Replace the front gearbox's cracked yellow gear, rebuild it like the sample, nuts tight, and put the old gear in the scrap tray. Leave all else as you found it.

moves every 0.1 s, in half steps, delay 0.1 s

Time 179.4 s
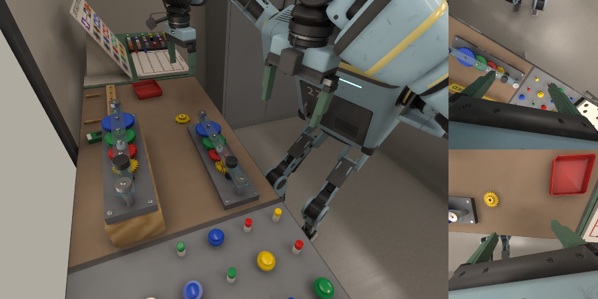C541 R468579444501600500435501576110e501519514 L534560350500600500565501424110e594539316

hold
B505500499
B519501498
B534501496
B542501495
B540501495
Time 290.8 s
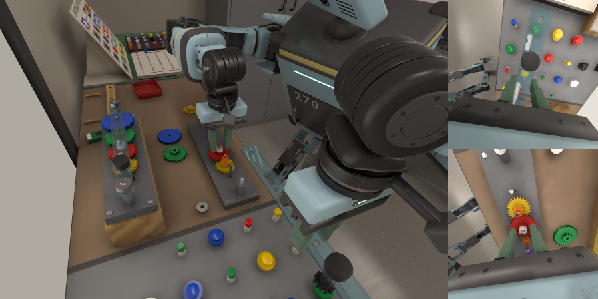C541 R501597366500600500408500462027e470551436 L532573288499600500407499462029e608530293

R482450504500500500516
R451458509
R421470513500500500524e490486534
R408486517e488494537
R408506517500500500518e487506539
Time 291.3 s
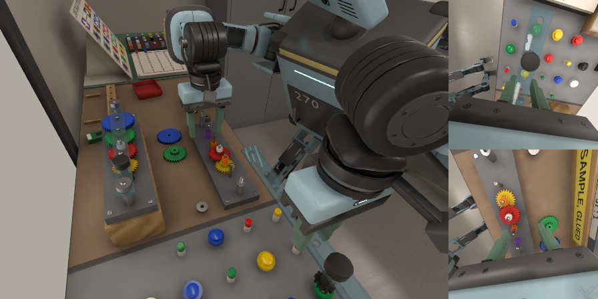C541 R487588368500600500408500462060e469547442 L532573289499600500407499462029e608530293

R413524516
R427542512500500500507
R449560508
R471562507
R487550502
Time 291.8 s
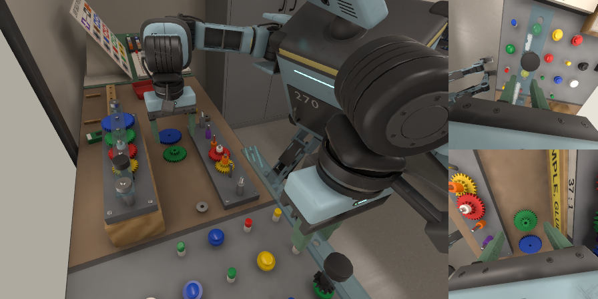C541 R470600371501600500408501462081e466554448 L532573288499600500407499462029e608530293

R497532501
hold
hold
hold
R500512500
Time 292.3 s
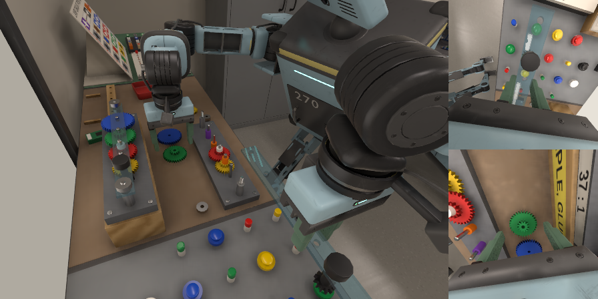C541 R470604371501600500408500462081e466557448 L532573288499600500407499462029e608530293

R500526500
R500534500
R500534500e499510502
R500526500
R500514500
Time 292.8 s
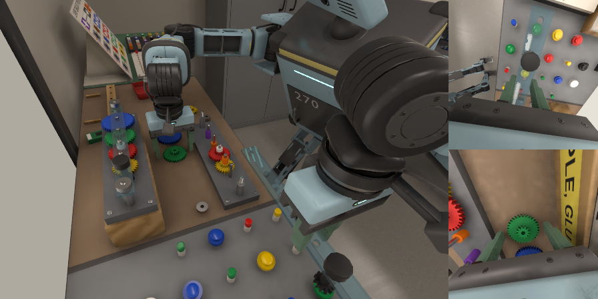C541 R470611371501600500408500462081e466560448 L532573288499600500407499462029e608530293

R500506500
hold
hold
R500500500500500500473
hold
hold
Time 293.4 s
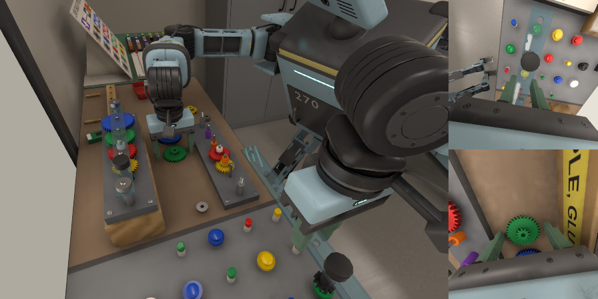C541 R470612371501600500408500462076e466560448 L532573288499600500407499462029e608530293

hold
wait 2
R500488500
R500472500
R500452500
R502436501
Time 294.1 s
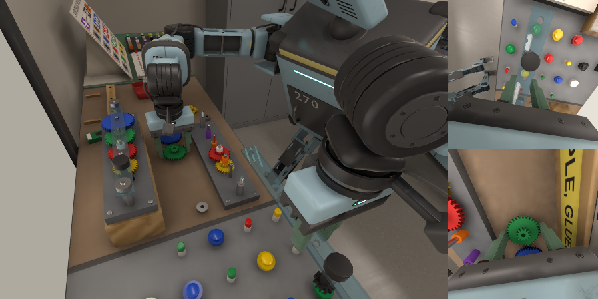C541 R470608371501600500408500462066e466558448 L532573288499600500407499462029e608530293

R509424500
R521420503e504456497
R542430507500498500500
R563448510
R578474512500498500500
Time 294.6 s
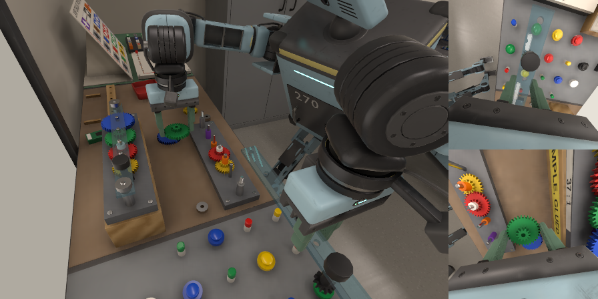C541 R477589372500600499408500461066e467548448 L532573288499600500407499462029e608530293

R584494513500496500500
R577510513
R565522511501498498500e502500492
R542530507501498498500
R521530503
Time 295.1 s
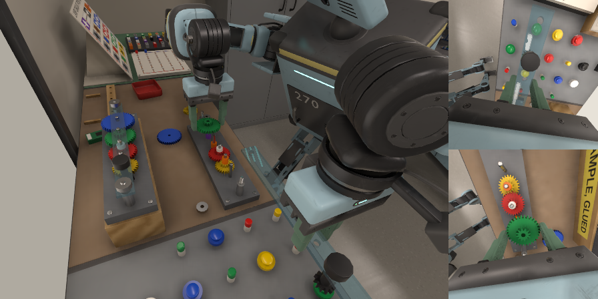C541 R496590376500600500409500459066e468548446 L532573288499600500407499462029e608531293

R507518499
hold
hold
hold
R499502502500498500500
R499506502
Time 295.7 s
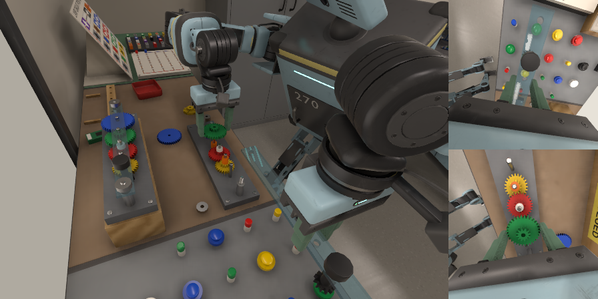C541 R498594376500600500409500458066e467550446 L532573288499600500407499462029e608530293

R500510500
R500510500
R500510500
R500510500
R500510500
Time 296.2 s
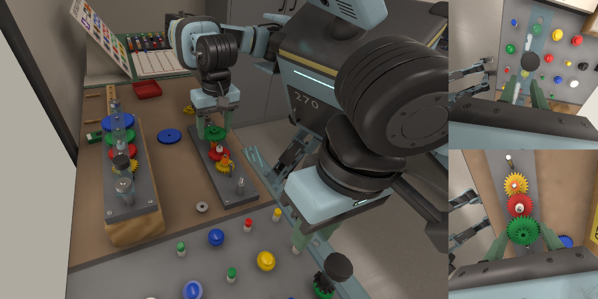C541 R498596376500600500409500458066e467551446 L532573288499600500407499462029e608530293

R500512500
R500512500
R500510500
R500510500
R500510500
